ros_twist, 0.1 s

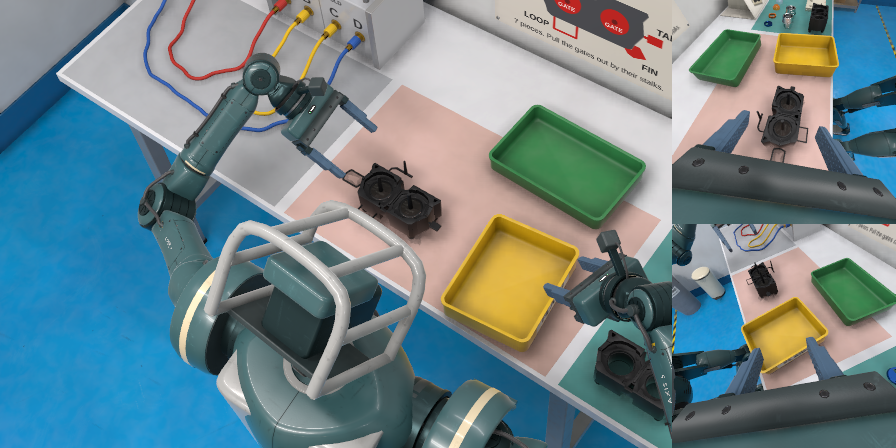R 380 -206 186, 27 71 -65, 94 -35 1, 61. L 451 239 154, 7 -76 -64, -98 5 -17, 92. Base. Camera -365 -492 1594, 39 39 -83, 54 -83 -14

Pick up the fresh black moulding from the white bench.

right_twist: {linear: {x: 0.134, y: 0.162, z: -0.029}, angular: {x: -0.05, y: 0.01, z: 0.44}}
right_gripper: {position: 0.060}
left_twist: {linear: {x: 0.017, y: 0.036, z: -0.073}, angular: {x: 0.04, y: 0.17, z: -0.05}}
left_gripper: {position: 0.092}
cmd_vel: {linear: {x: 0.000, y: 0.000}, angular: {z: 0.00}}
